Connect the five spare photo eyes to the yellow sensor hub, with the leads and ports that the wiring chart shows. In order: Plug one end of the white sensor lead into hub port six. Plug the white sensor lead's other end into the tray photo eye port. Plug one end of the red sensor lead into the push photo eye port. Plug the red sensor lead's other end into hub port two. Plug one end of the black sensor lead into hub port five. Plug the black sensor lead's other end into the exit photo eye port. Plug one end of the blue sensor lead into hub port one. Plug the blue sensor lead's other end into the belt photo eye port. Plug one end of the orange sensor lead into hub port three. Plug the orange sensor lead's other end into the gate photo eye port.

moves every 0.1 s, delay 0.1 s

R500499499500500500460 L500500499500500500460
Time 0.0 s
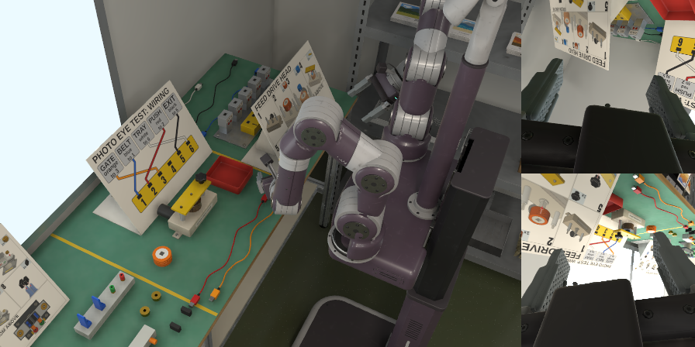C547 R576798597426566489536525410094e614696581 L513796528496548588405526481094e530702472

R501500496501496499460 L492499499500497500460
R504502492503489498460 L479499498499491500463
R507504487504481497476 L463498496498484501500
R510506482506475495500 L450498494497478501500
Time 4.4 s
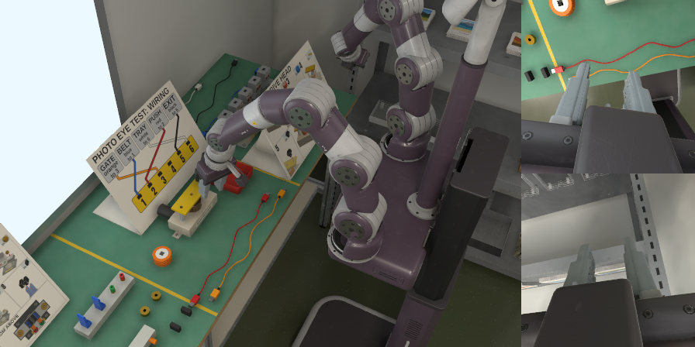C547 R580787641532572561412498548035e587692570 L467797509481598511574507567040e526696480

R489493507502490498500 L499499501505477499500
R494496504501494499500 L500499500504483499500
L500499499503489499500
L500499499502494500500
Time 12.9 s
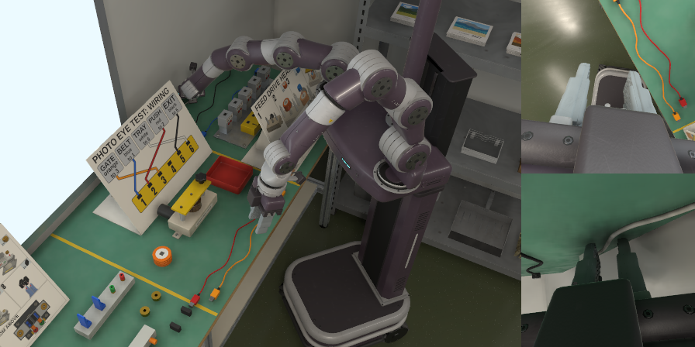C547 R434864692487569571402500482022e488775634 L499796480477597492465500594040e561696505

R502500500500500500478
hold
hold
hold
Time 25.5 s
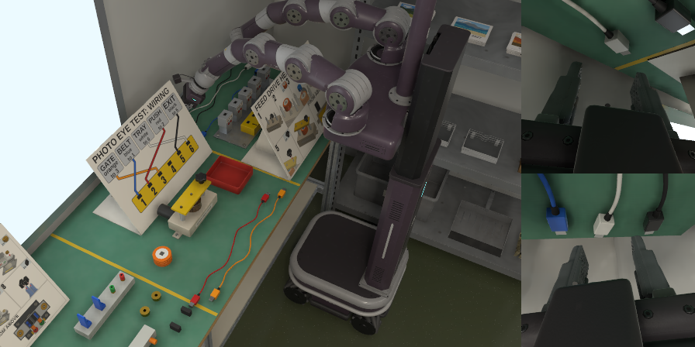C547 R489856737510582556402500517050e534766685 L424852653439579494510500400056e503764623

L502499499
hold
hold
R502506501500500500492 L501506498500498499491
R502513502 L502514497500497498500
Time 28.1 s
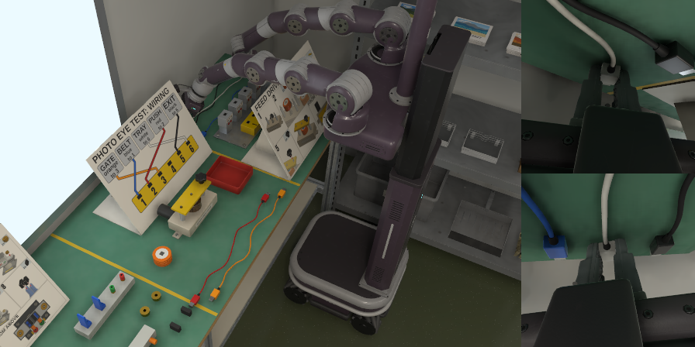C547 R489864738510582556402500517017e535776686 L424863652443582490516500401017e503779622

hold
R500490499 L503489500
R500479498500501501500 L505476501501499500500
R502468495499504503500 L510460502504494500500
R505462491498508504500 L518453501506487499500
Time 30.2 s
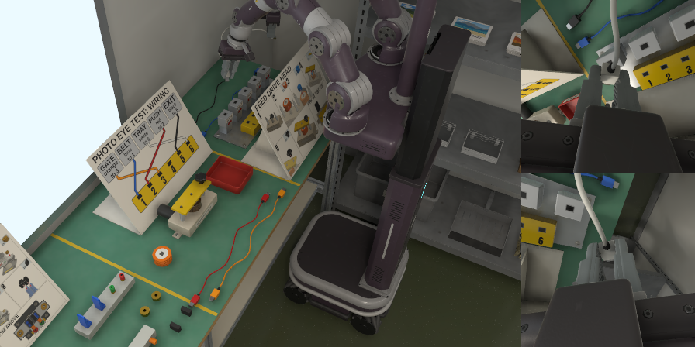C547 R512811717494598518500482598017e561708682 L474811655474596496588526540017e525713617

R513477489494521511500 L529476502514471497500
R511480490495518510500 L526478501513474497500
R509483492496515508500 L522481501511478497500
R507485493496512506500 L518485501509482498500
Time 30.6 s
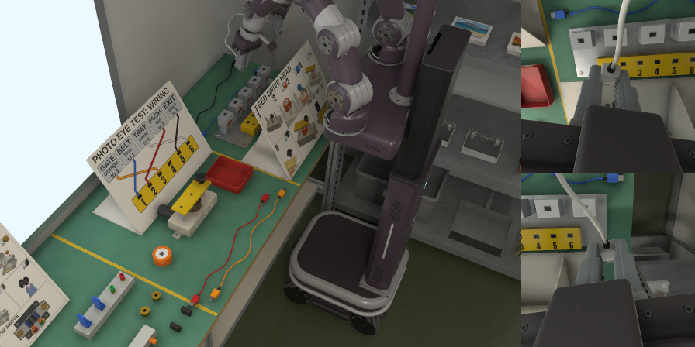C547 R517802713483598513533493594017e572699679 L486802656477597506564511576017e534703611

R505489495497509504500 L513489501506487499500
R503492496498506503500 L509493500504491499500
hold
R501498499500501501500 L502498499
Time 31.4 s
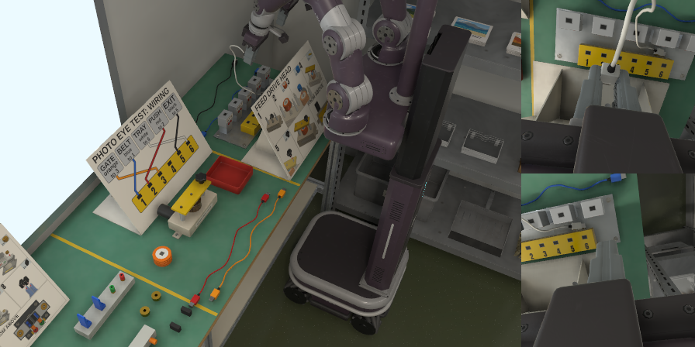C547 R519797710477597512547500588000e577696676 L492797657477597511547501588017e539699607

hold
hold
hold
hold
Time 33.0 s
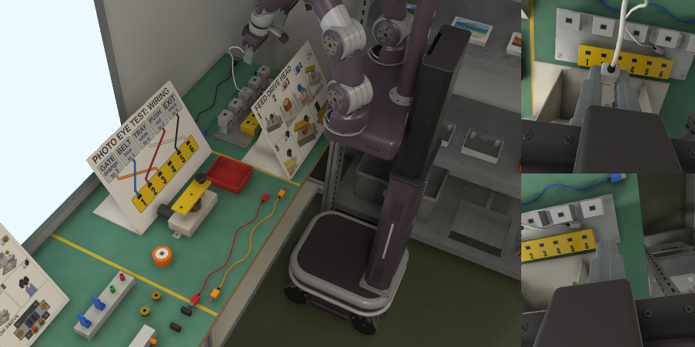C547 R519797710477597512547500588000e577696676 L492797657477597511547501588017e539699607

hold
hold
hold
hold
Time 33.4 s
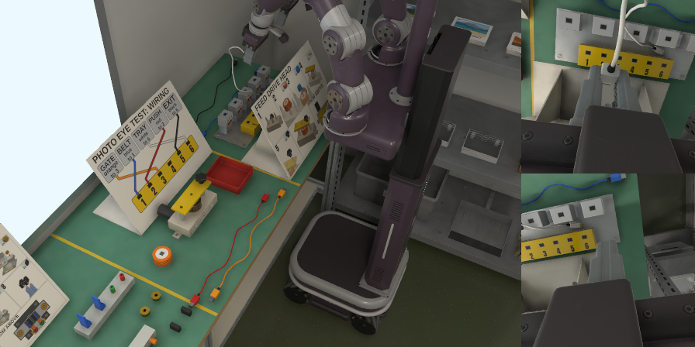C547 R519797710477597512547500588000e577696676 L492797657477597511547501588017e539699607

R497507493500495498540 L498499493
R492516486499489495540 L495499488
R487525478499483493540 L492499484
R484531473499479491512 L491499483
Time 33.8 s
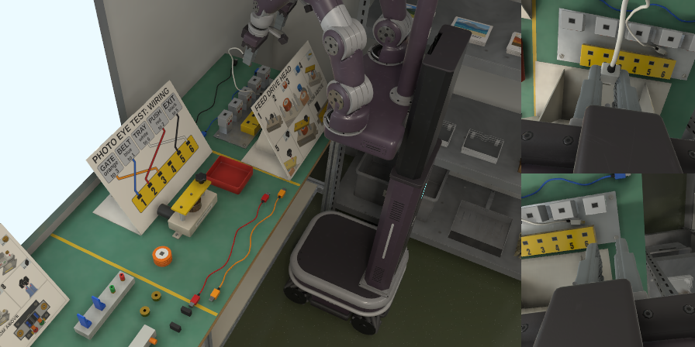C547 R518800708480597510540499592033e574698677 L491797655477597511547501588017e538699606

R483535470499476490500 L493499484
R484537469499475490500 L495499487
R487535472499478491500 L498499492
R490532477499482493500 L500499497
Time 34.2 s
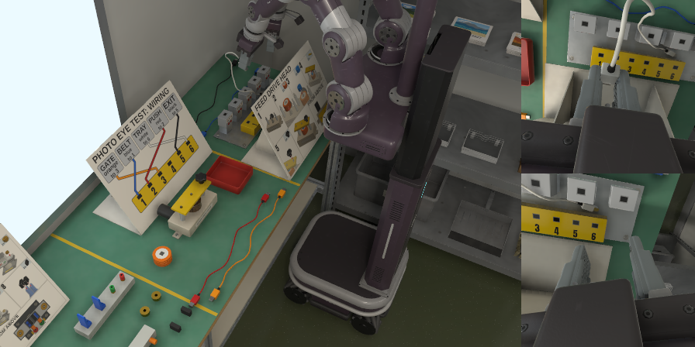C547 R510815696492600504507497600045e560707677 L487797649477597511547501588017e537698602

R493530481499486494500
R495528483499488495500
R497526485499490496500
R498524487499492498500
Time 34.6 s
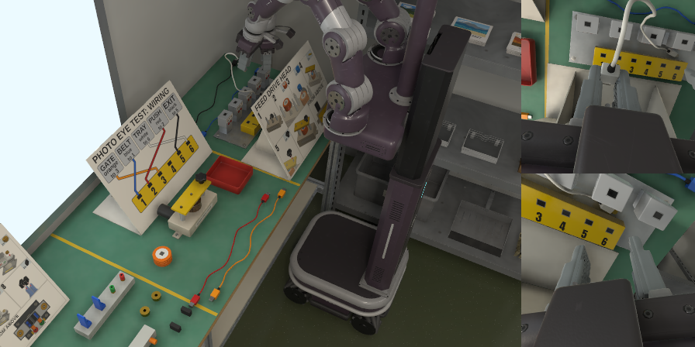C547 R507828688502600502485499599045e549718675 L487797648477597511547501588017e537697602

R498518491499495499500
R499511494500497499500
R500505497
R501502499500499500500
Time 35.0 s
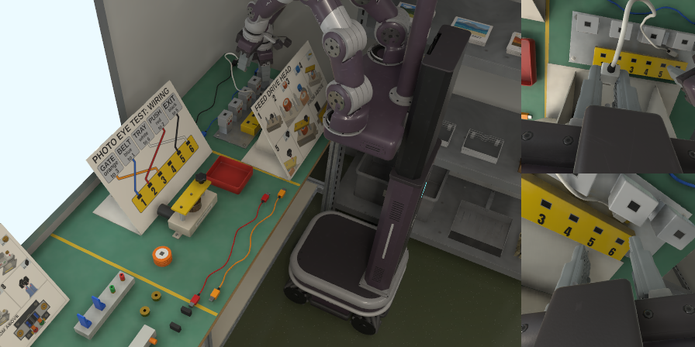C547 R506836684505600501476500597045e545724673 L487797648477597511547501588017e537697602

hold
hold
R501498499
hold
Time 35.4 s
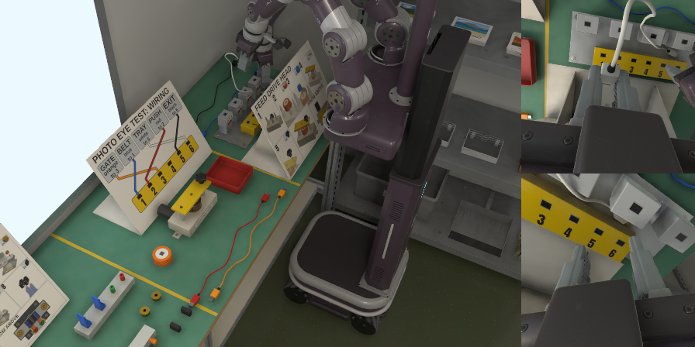C547 R506837684505600501475500597045e544725673 L487797648477597511547501588017e537697602

R496498496499497502483
R487497490498492506500
R478495483496487510500
R473495479495484511500
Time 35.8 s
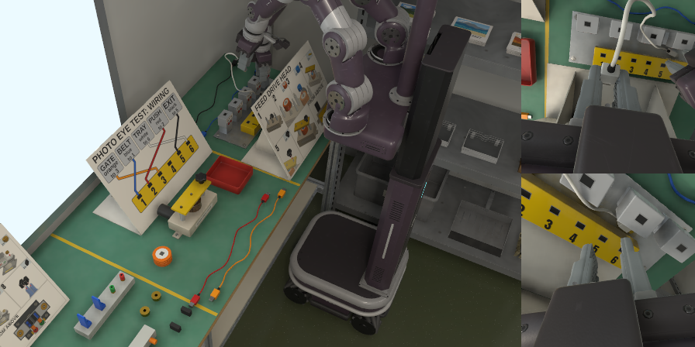C547 R502836681500600499468501595028e544724672 L487797648477597511547501588017e537698602

R472498478495484511500
R474504479496487510500
R480508484497491507500
R487510489498495505500
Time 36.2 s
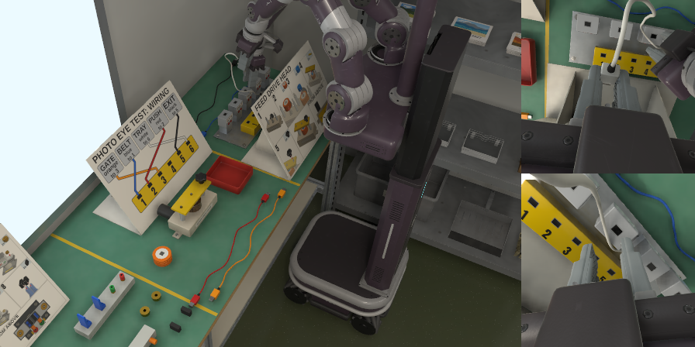C547 R490837672486599492449500586028e543726670 L487797648477597511547501588017e537698602

R494511494
R497512496500499501500
R498512497
R499511498
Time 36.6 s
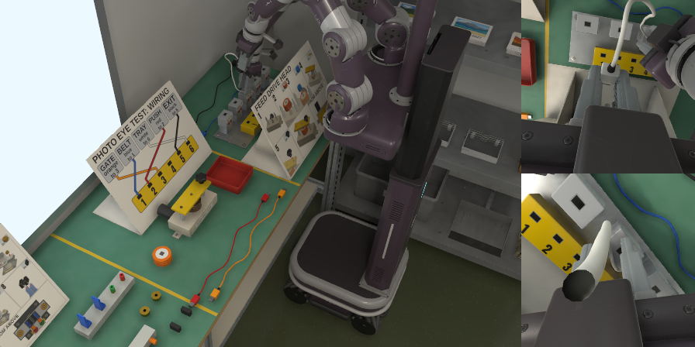C547 R487842670484598490446500584028e540731669 L487797648477597511547501588017e537697602

R500508499499500501472
hold
R501500500500500500500
R501499500
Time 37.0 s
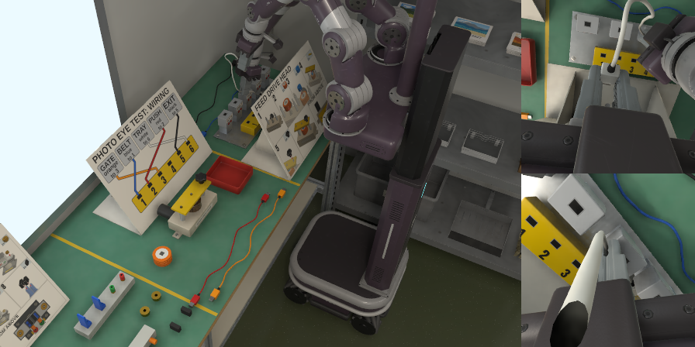C547 R487845670484598489446500584003e539734669 L487797648477597511547501588017e537697602

hold
hold
hold
hold
hold
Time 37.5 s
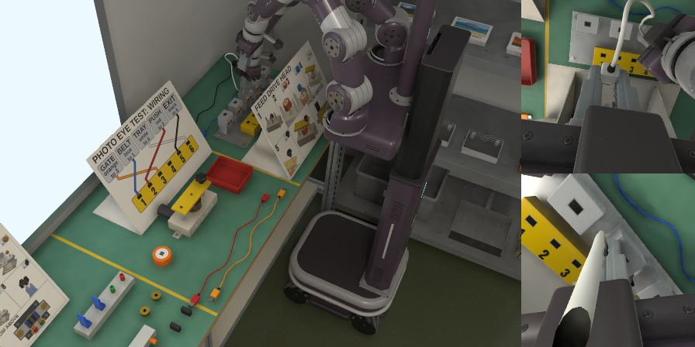C547 R487845670484598490446500584003e539734669 L487797648477597511547501588017e537697602

hold
R502499500
hold
hold
hold
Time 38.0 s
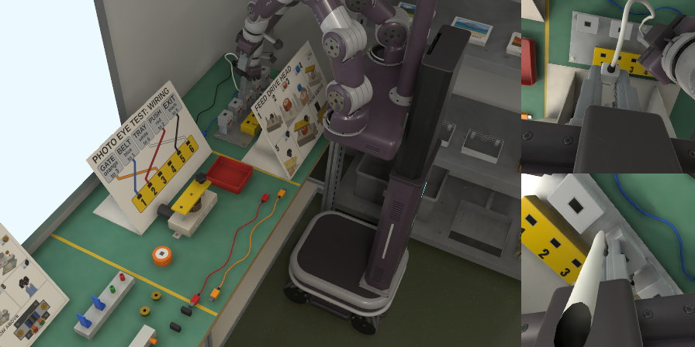C547 R487845670484598490446500584003e539734669 L487797648477597511547501588017e537697602

R503494500 L498499496500501500500
R506487500500499500500 L496498493499502500500
R509480501501497500500 L494497491498503500500
R510476503502496501500 L493497490498504500500
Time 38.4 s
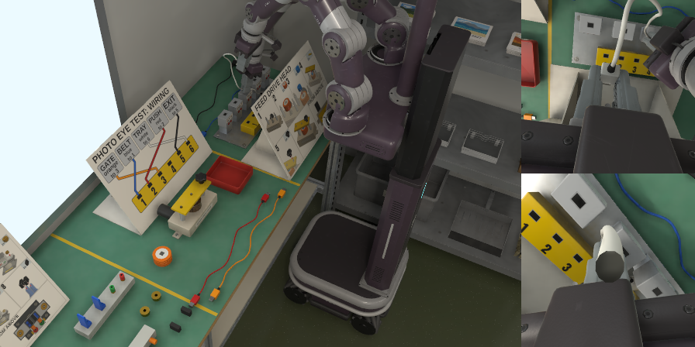C547 R489841670484598490445500584003e540731669 L485796646478597511549502587017e537697602

R511471505503496501500 L491497489497505500500
R511468507504495501500 L488497488496506501500
R511464510506494501500 L486498488495508501500
R510462512508492501500 L484500491495510501500
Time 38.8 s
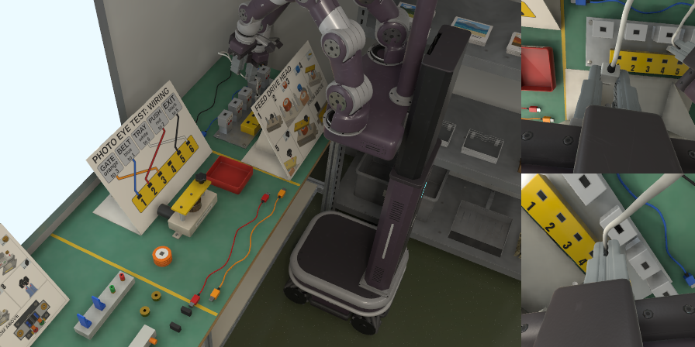C547 R493829672482598493439494579003e546721669 L481796642478597508556506583017e535697600

R510460513509492501500 L482502494494512502500
R509461514510492502500 L481503497493513503500
R506464519510492502500 L483505502493513504500
R501469526509491502500 L485507507494512504500
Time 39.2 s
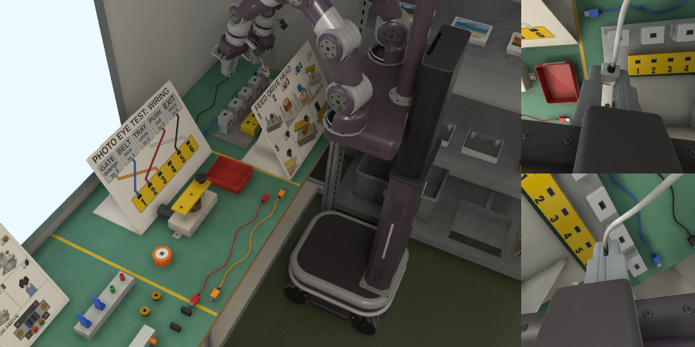C547 R496813678479598504431482570003e556709667 L473797639477597503569515571017e530700602

R494480533508491501500 L486509512494512504500
R488490537508492501500 L486510514494512504500
R484498539507494501500 L487510515494512504500
R484501538506494501500 L488509515494512504500
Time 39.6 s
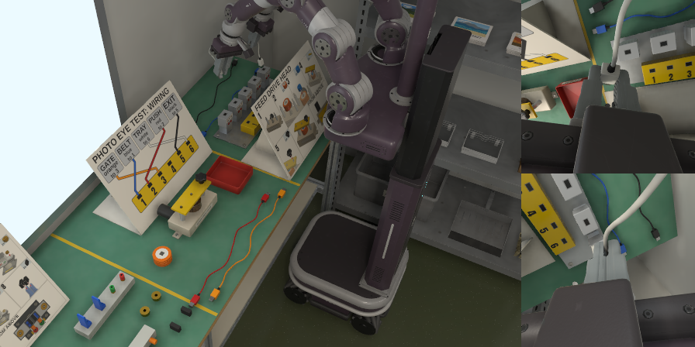C547 R493806692476596512423474559003e559706671 L466801644472596498579524556017e526705607

R486504533505495501500 L489508514495511504500
R489507529504495502500 L490508514495511504500
R490510526503496502500 L491508513495510503500
R491512523502496501500 L491507512495509503500
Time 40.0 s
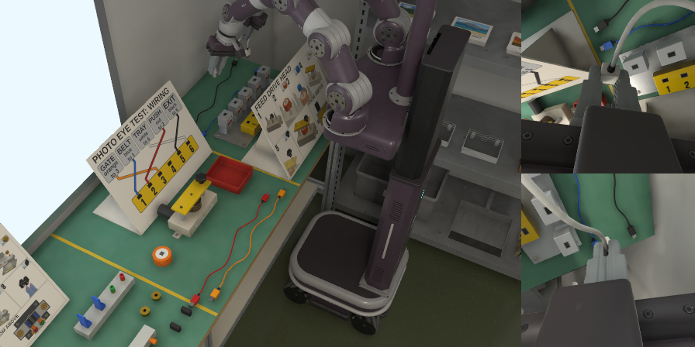C547 R487809706474595515420470551003e555712677 L461805651467594495586532539017e523711613

R492514521501497500500 L491507511496508503500
R493516520501497501500 L493506510497508503500
R494517519501497501500 L494505509497507502500
R494517518 L495504507497506502500
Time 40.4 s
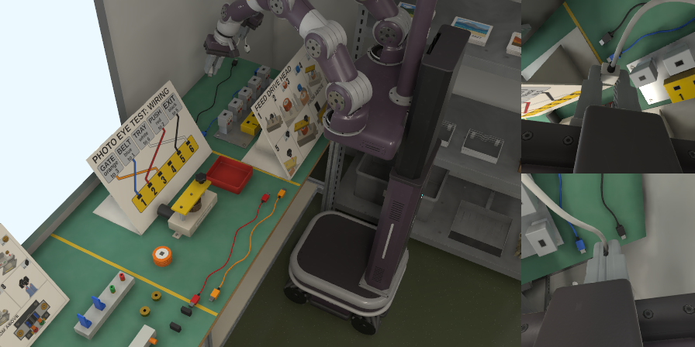C547 R483815715473595515417469547003e551719683 L457808656463593493589538527017e520717618

R494515517500498500500 L496503505498505502500
R495513514500498501500 L497502504499504502500
R497510510501498501500 L497501503499503501500
R498507506 L498501502499502501500
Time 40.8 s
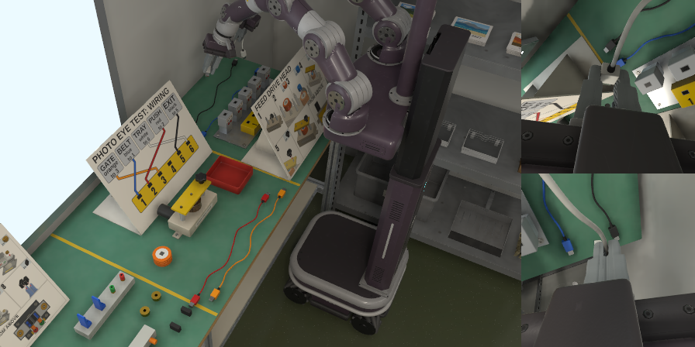C547 R480822722472595514416469545003e548726688 L455810658460591493589540520017e520720620

hold
R501500500500500500500
L501499499
hold
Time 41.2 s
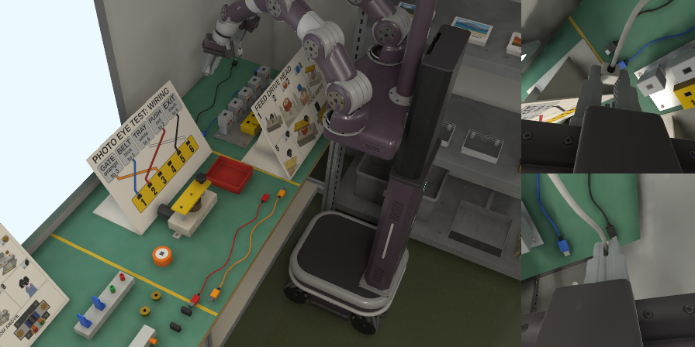C547 R480823724472595514416469544003e547729689 L455810659460591493589541518017e519721621

hold
hold
hold
hold
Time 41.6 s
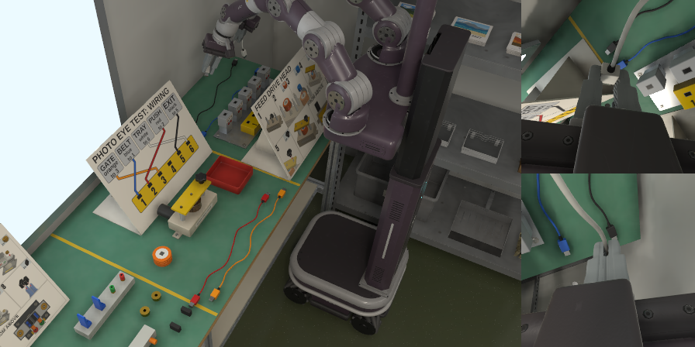C547 R480823724472595514416469544003e547729690 L455810659460591493589541518017e519721621

hold
hold
hold
hold
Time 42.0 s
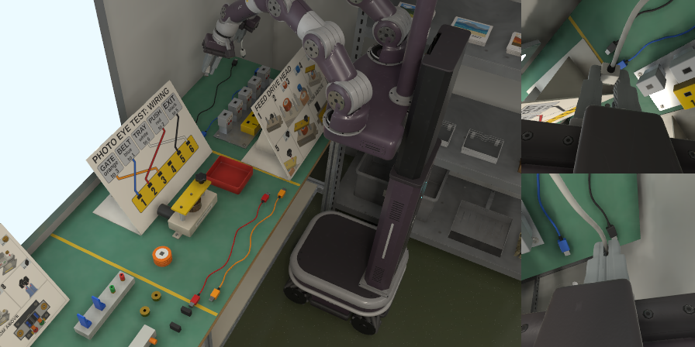C547 R480823724472595514416469544003e547729690 L455810659460591493589541518017e519721621

hold
hold
L500500499500501500500
R502504499 L498504498497504499500
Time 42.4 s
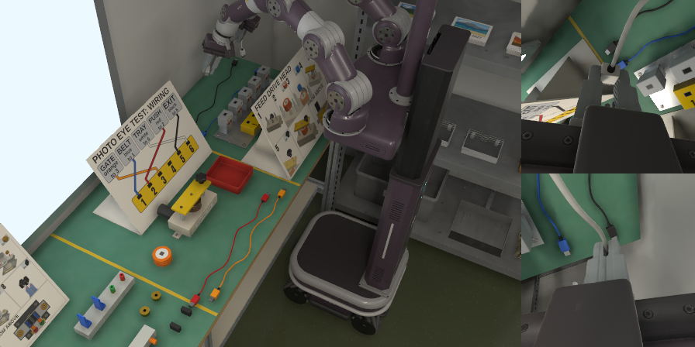C547 R480823724472595514416469544003e547729690 L455810659460591493589541518017e519721621

R503510499501500499500 L496509496494508499500
R505516500502501499500 L494513494493511499500
R506519499503501499500 L492516493491513498500
R505521497503501499500 L491518492489515498500
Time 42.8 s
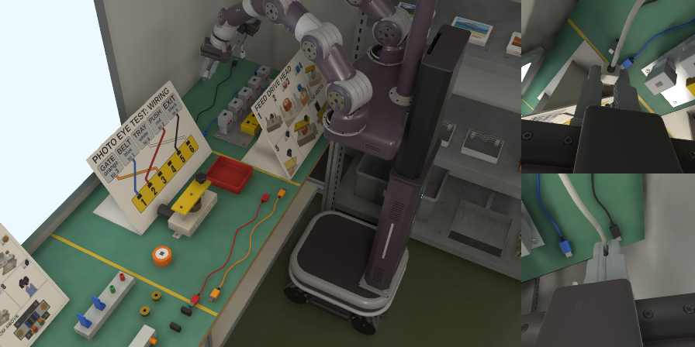C547 R481829724474595516416469544003e546731690 L452815658460591490592540503017e517724622

R503521495503500499500 L490521491488517498500
R499520493504499499500 L489523491487518498500
R496519490504499500500 L488523492486519498500
R494518488504498500500 L488524491486519498500
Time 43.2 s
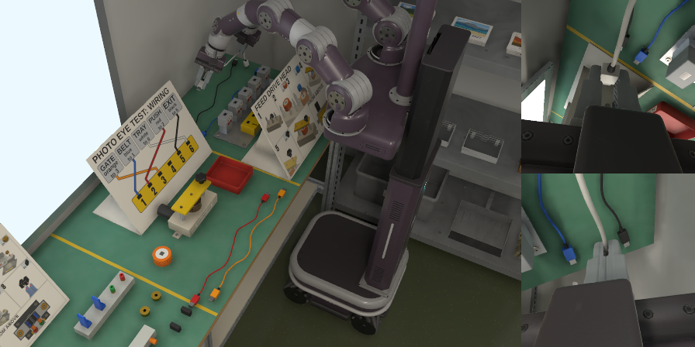C547 R481838722475595521415468542003e544736689 L448824654461590482590534473017e513733624

R493517488504498500500 L488524491487519498500
R492516488504498500500 L488524491487519498500
R492516488504498500500 L488523491486519498500
R492516488504498501500 L489522492487518498500
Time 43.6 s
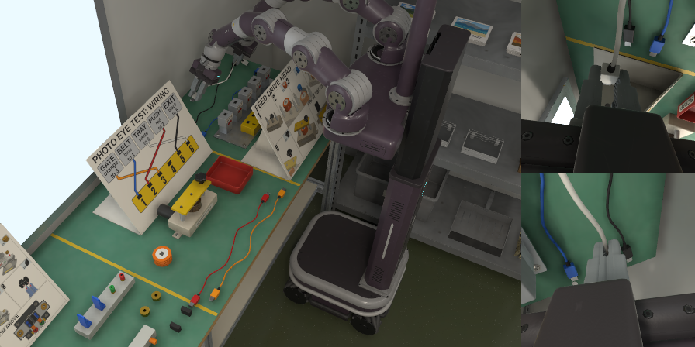C547 R478846717475593525414467538003e540742685 L442835651458587475579522443017e509744626

R491517488504498501500 L490520493488517498500
R490516488503498501500 L491517493490515499500
R491516488503498501500 L492514494492512499500
R492515489503498501500 L494511495493510499500
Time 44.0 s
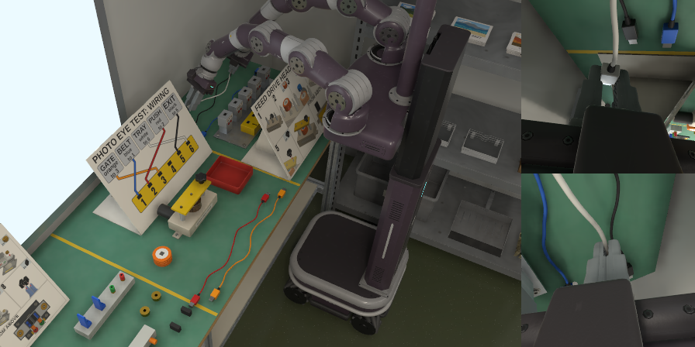C547 R474853713474592529413464534003e537750681 L437844648455584471564508424017e507755627

R493513490 L495509496494509500500
R495509493502499500500 L497507497496507500500
R497505495 L498505498497504500500
R499502497 L499501498498502500500
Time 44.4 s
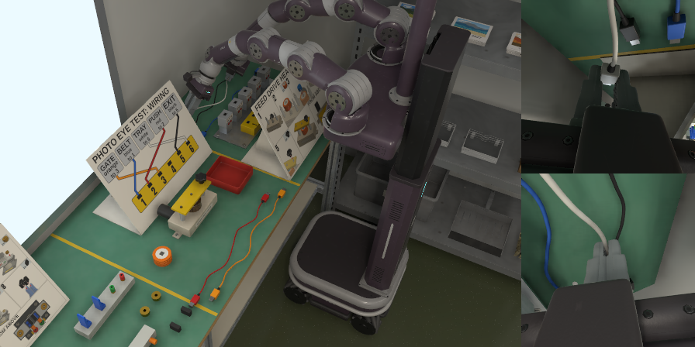C547 R471858709473591532412463531003e535757678 L435848647452582469555501416017e506761627

R500500499500500501500 L501500499
hold
hold
hold
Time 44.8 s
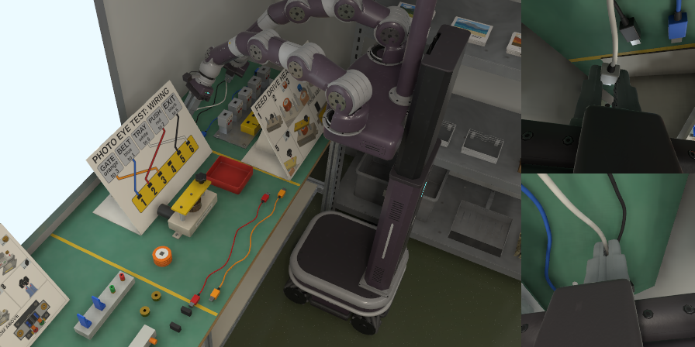C547 R470859709472591532413463531003e535759678 L435848647452582469554499416017e506762627

hold
hold
R501499499500500500519
hold
hold
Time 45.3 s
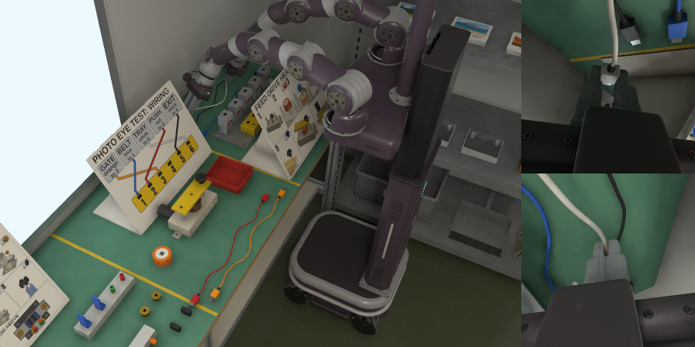C547 R470859709472591532412463531008e535758678 L435848647452582469554500416017e506762627

hold
hold
hold
R502494499
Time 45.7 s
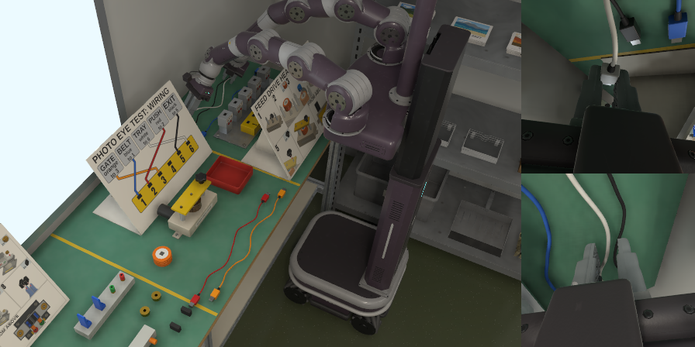C547 R470859709472591531412463531022e535759678 L435848647452582469554500416017e506762627

R503487499
R506481502502499498528
R510479509505497494500
R514483519509494489500
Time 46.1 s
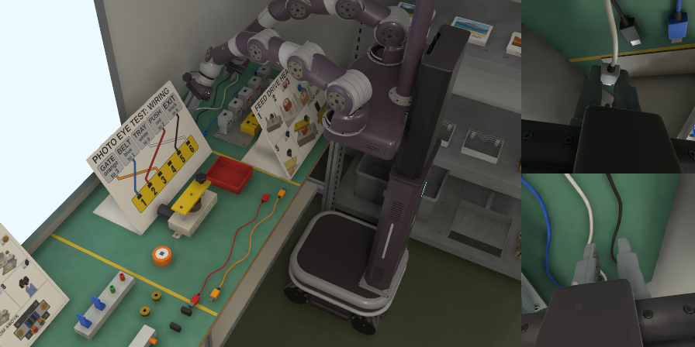C547 R471855709473591532412463530022e536754677 L435848647452582469554500416017e506762627

R517491530513492485500
R518497536516490482500
R518500536516490482500
R516499532514491484500
